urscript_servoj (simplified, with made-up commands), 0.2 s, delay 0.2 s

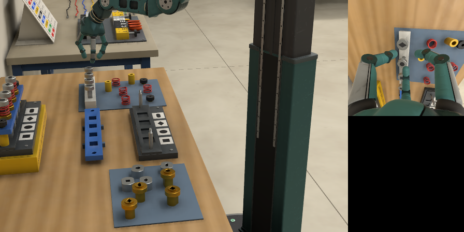R joints 64 40 50 10 -45 164, 364 -538 976, 5 -12 -99, -61 78 -12, 45, tips 0 -31 153, 27 16 152, -26 15 152. Torso joints 832. Base. Camera 1222 1388 1627, -49 -77 -40, -84 54 -1
servoj([1.1105, 0.7045, 0.8784, 0.1792, -0.7769, 2.8555])
rq_move(177)
set_thumb([0.000, -0.031, 0.153])
set_index([0.027, 0.016, 0.152])
set_middle([-0.026, 0.015, 0.152])
set_torso([0.832])
set_base([0.000, 0.000, 0.0000])

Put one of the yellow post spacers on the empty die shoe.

servoj([1.1125, 0.7061, 0.8748, 0.1833, -0.7754, 2.8521])
set_thumb([0.000, -0.030, 0.152])
set_index([0.027, 0.015, 0.152])
set_base([-0.001, 0.000, -0.0021])
